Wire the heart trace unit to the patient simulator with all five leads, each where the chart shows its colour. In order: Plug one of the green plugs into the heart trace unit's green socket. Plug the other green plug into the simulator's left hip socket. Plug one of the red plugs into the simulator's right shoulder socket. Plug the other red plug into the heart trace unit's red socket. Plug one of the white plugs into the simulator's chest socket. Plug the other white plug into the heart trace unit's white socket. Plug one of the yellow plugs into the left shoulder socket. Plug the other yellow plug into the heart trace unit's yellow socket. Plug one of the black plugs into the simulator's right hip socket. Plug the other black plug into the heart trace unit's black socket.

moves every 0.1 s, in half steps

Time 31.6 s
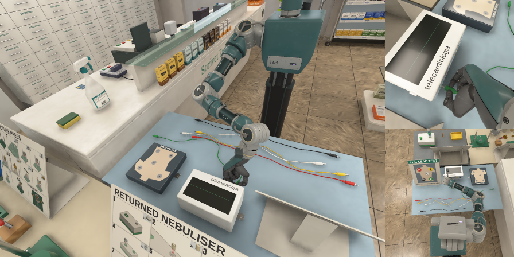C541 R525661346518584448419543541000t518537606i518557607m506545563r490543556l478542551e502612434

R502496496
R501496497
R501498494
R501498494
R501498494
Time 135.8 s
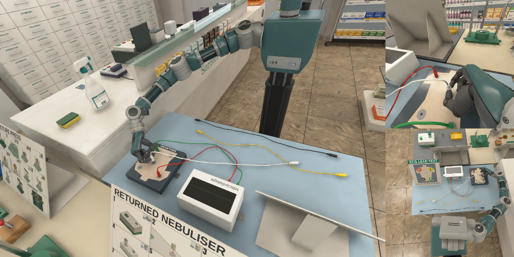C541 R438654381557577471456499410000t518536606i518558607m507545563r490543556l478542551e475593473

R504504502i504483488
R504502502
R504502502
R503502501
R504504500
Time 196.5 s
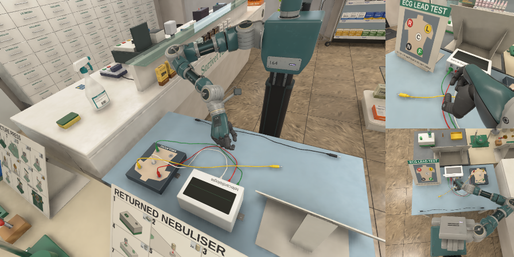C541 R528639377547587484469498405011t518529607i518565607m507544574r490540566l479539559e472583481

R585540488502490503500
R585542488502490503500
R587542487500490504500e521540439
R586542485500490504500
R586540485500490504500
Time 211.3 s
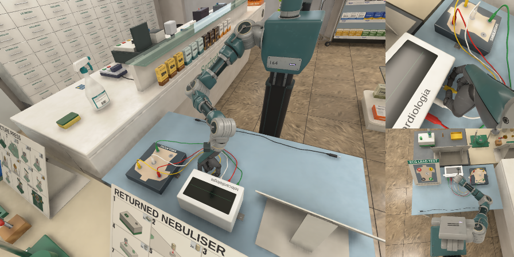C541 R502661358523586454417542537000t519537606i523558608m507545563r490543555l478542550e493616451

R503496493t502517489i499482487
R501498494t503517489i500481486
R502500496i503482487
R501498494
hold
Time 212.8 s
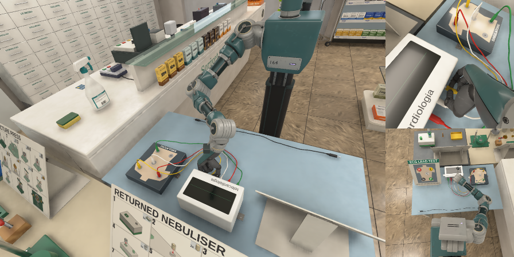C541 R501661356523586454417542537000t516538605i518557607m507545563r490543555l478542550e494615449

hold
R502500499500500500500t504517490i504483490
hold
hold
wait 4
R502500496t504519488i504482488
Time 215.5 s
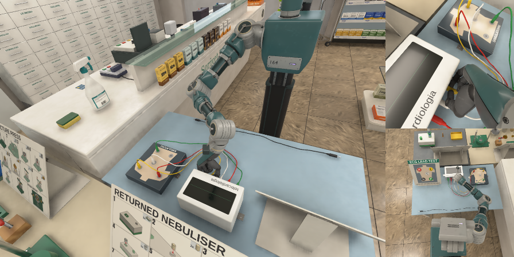C541 R501661355522586454417542537000t515538605i518558607m507545563r490543555l478542550e494615448

hold
hold
R498500489
R500500493
R502500496
R504500500
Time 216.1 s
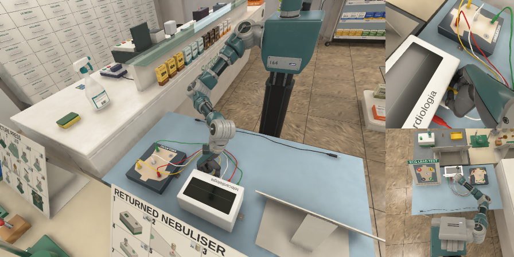C541 R501661355522586454417542537000t515538605i518558607m507545563r490543555l478542550e494615448

R504500502
R505498504t504515492i503485491
R505498504t501505497i501494497
Rt499500500i499500500
Rt499499500i499501500
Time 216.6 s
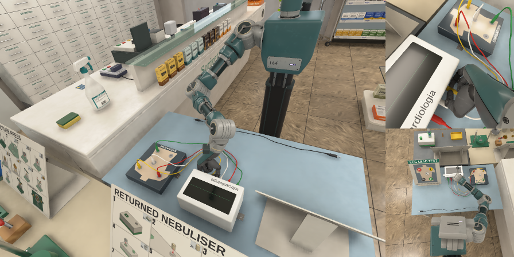C541 R501661355523586454417542537000t515537605i518559608m507545563r490543555l478542550e494615449

Rt499498500i500502499
Rt500497501i500502499
Rt500497501i500503500
R503500501t500497500
Rm500499503r500499502l500499501
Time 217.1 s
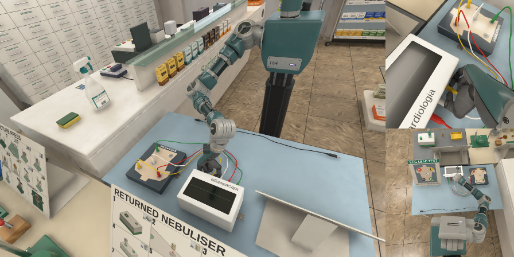C541 R501661356523586454417542536006t515533606i518562608m507545563r490543555l478542550e494616449

Rt501499500m500499506r500498506l500499503
Rt502499501r500499504l501498506
Rm500500506r500497504
Rt501499500m500500505r500499505l501500502
Rm499499505l500500502
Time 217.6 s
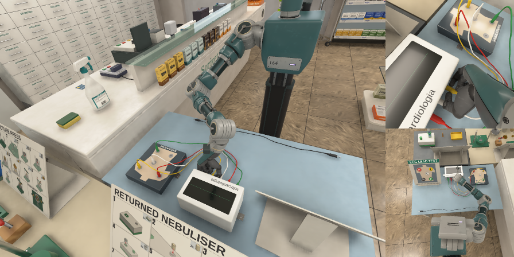C541 R501661356523586454417542536007t517532606i518563608m507544572r490540563l478540556e494616449

Rr500501503l500500502
Rr500500502
R504498502500504500500l501500502
R506500506499508498500
R508500509497510499500
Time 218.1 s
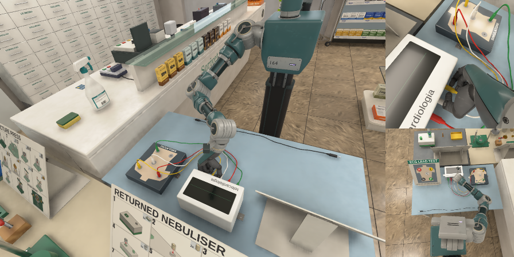C541 R502661356522585453418543539006t517531606i518563608m506543574r490540566l479539559e494616449

R508502512497512499500
R506500510499510498500
R505500504499506498500
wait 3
Rt501501500i500498500
R502498499t501505498i501495498m500500498r500500498l500500499
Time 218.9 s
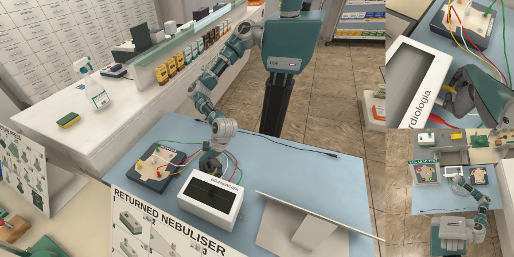C541 R502661357520585450421544543006t517532606i518562608m506543574r490540566l479539559e495617450

Rt500505500i500495500m500500501r499500500l500500501
Ri500496501m500500501r500500501l500500501
Rt500498501i499500500r500500501
Rt501506496i501493495m500501498r500500499l500500498
Rt502514491i503486490m500500497r500500497
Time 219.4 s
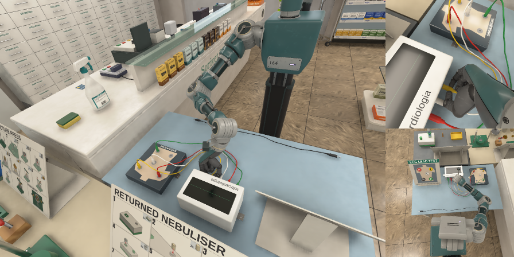C541 R502661357520585450421544543001t518535606i518558607m506543574r490540566l479539559e495617450

Rt503518488i504483488m500500497l501500497
Rt502517490i503484489m500500497r500500497
Rt502518490i503482489m500500497r500500497l501501498
Rm500500497r500500497l500500498
Rm500500497r500500497l500500498
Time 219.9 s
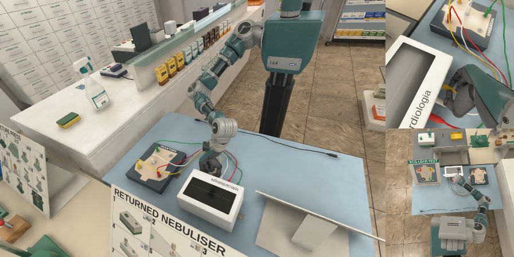C541 R502661357520585450421544543000t518537605i519558607m506543568r490540561l479540555e495617450

Rt502518489m500500497r500500497l500500498
Rt503519488i504481487m500500497l500501498
R502500499
R501500497m500501498r500501498l500501498
hold
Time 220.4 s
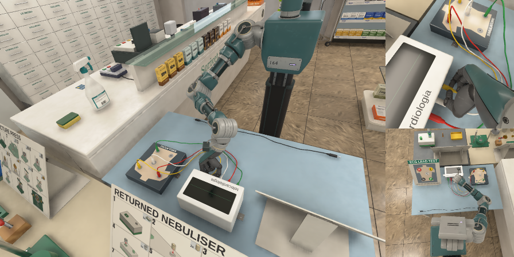C541 R502661357520585450421544543000t518537605i519557607m506544564r490540558l479541553e495617450

R500498496
R498498494m500501499r499501499l500501499
hold
R497498492
R497498492r500502499
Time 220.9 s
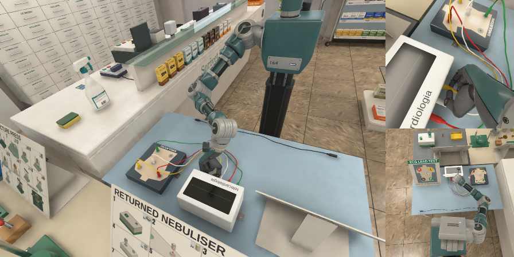C541 R502661357520585451421544543000t517537605i519557607m506545563r490542556l478542551e495617449

R496498491
hold
R496498491
hold
R496498491
R495498489
hold
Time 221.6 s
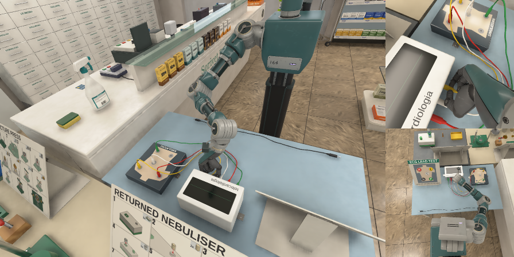C541 R502661356520585451421544543000t516537605i519557607m506545563r490543556l478542551e495617449

R494498487
hold
R493498485
hold
R492498484
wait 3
R495498489
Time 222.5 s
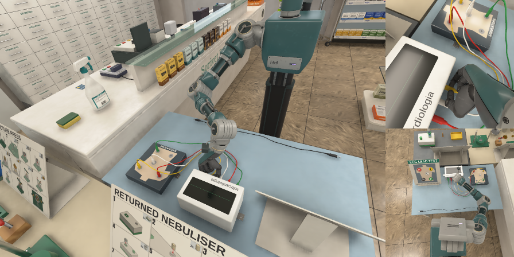C541 R502661356520585450421544543000t515538604i519557607m506545563r490543556l478542551e495617448

R496500491
R498500494
R500498496
R502498499
R503500501
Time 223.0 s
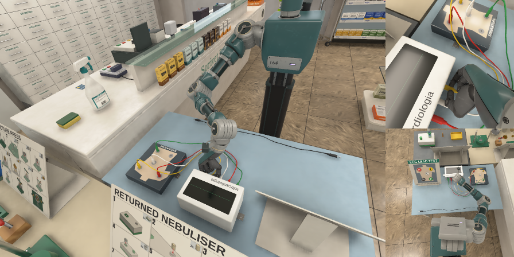C541 R502661356519585450421544543000t516537605i519557607m506545563r490543556l478542551e495617449

R504498502
R505498504
hold
hold
hold
hold
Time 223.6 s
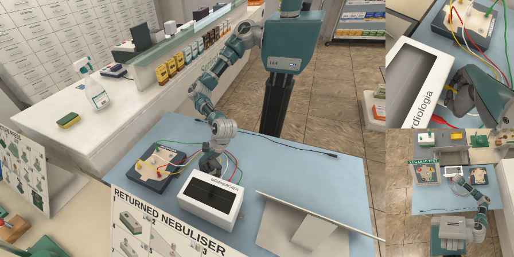C541 R502661356520585450421544543000t517537605i519557607m506545563r490543556l478542551e495617449

Rt503519488
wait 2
R505498504
hold
R506500506
hold
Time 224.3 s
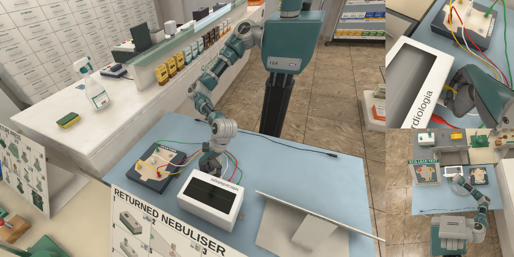C541 R502661356520584450421544543000t517537605i519557607m506545563r490543556l478542551e495617450

hold
hold
hold
R503498501
hold
hold
Rt502519487
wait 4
Rt501514491i503486491
Rt500504498i501495498
Rt500499500i500501500
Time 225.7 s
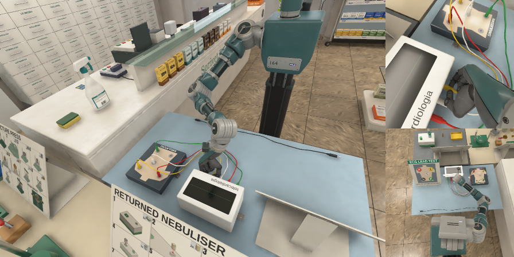C541 R502661356520585450421544543000t517537605i519557607m506545563r490543556l478542551e495617449

Rt500499500
R503500501t500498500i499501500
Rt500498500i500502500
Rt500493501i499506499m500499502r500499502l500499501
Rt500492502i499507499m500499506r500498504l501498503
Rt501496501i500504500r500499503l501498506
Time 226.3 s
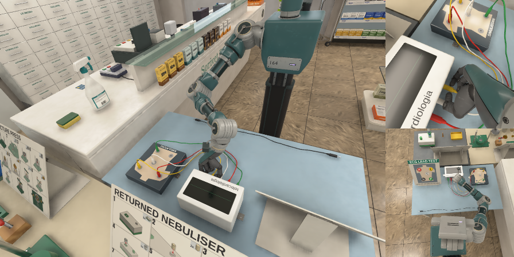C541 R502661356520585450421544543010t517529606i518564607m506544565r490542558l478541552e495617449

Ri500501501m500500506r500499506l500500504
Rm500500506l500499502
Rr500500504l500500502
Rr500500502
R503496508m500500501r500500502
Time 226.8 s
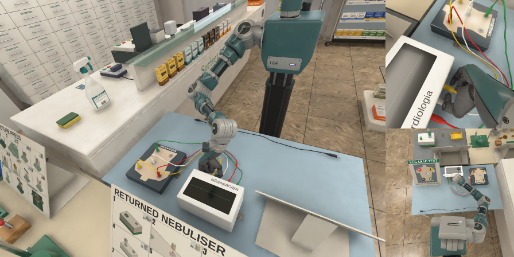C541 R502661356520585450421544543011t518529606i518566608m506544573r490541564l478540557e495617449

R504492514l500500501
R502484518
R501480516r500499501
R501478516l501500501
R501480516
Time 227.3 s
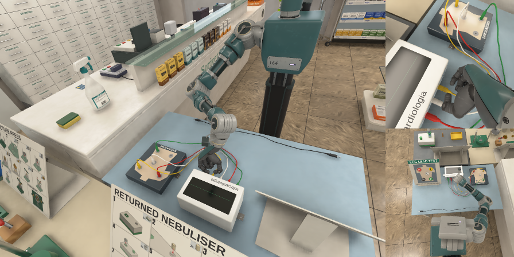C541 R502658360520584450421544543011t518529606i518566608m506544574r490540566l478540559e493617452

R500484514
R500488512l500499501
hold
hold
hold
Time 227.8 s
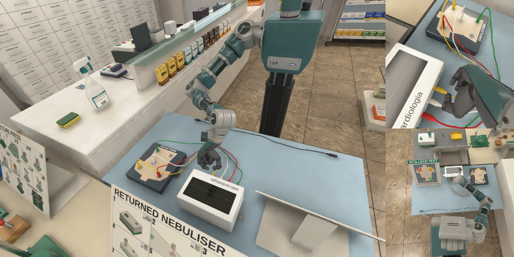C541 R502655362520585450421544543011t518529606i518566608m506544574r490540566l479539560e492616454

R503492512504496502500t500499500i500501500
R504482528509490506500
R502472548514482510500
R500466559518476513500t500499500
R498468560520474513500
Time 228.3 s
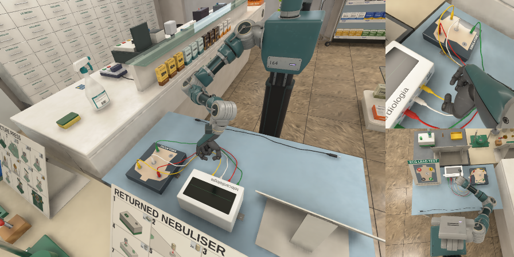C541 R502650373519590462413534536013t518528606i518567608m506544574r490540566l479539560e489614458

R498474553523474514500e475470516
R496484545523474514500
R492490543521474515500e475464513
R493494540521474515500e473456513
R493492540521474515500e472450511
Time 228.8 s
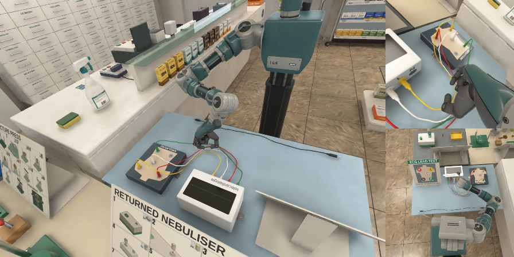C541 R499647385513598484403517520013t518527606i518567608m506544574r490540566l479539560e482605461

R493494540523474514500e475452509
R493496540522474512500e476454511
R493494540522474512500e480456510
R495494541521472515500
R494496542521472515500
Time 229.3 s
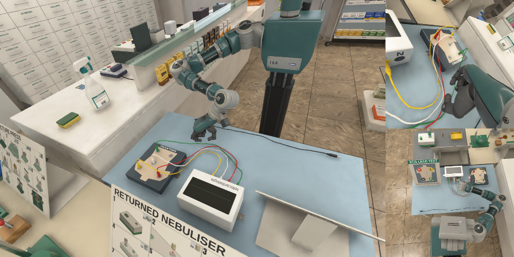C541 R497646396503600505400503498013t518527606i518567608m506544574r490540566l479539560e477594464

R494498542520474513500
R493498540520474513500
R493498540521474515500
R494496542521474515500
R494496542521474515500
